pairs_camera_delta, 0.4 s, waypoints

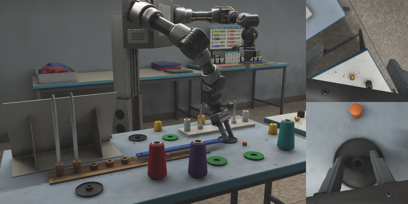R 352 161 1357, 37 93 -9, -63 18 -75, 45. L 575 -195 1764, 2 98 22, 35 -21 91, 110. Camera 485, -2 -98 -22

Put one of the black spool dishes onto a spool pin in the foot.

R: position x=+0 y=+4 z=+0 rotation rx=+0.4 ry=+0.2 rz=+0.2 | L: position x=+0 y=+0 z=-1
